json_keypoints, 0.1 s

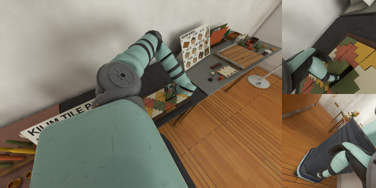R 254 -233 65, 0 0 -100, -98 22 0, 65, tips 13 1 105, 18 78 105, 3 78 105. L 378 356 59, 1 1 -100, 12 -99 -1, 47, tips 13 -8 104, 18 -68 106, 3 -68 105. Base. Head 66 54. Camera 51 66 636, 19 54 -82, 91 -41 -5
{"right": {"points": [253.1, -232.6, 184.7, 294.9, -242.0, 64.8, 212.1, -223.5, 64.5], "thumb": [12.8, 0.6, 104.8], "index": [17.8, 78.0, 105.3], "middle": [3.3, 77.9, 105.2]}, "left": {"points": [377.6, 355.2, 178.6, 382.3, 322.9, 58.4, 374.5, 389.3, 58.8], "thumb": [12.9, -8.5, 104.4], "index": [17.8, -67.7, 105.5], "middle": [3.1, -68.1, 105.2]}, "base": [0.0, 0.0, 0.000], "head": [1.151, 0.944]}

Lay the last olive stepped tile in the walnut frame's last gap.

{"right": {"points": [252.8, -232.4, 184.5, 294.4, -241.8, 64.7, 212.0, -223.3, 64.3], "thumb": [12.9, 0.7, 104.8], "index": [17.7, 77.7, 105.2], "middle": [3.3, 78.1, 105.3]}, "left": {"points": [378.6, 351.8, 178.2, 381.5, 327.0, 58.0, 376.5, 378.7, 58.5], "thumb": [15.2, -41.8, 95.8], "index": [17.6, -46.0, 100.7], "middle": [3.5, -55.3, 102.3]}}
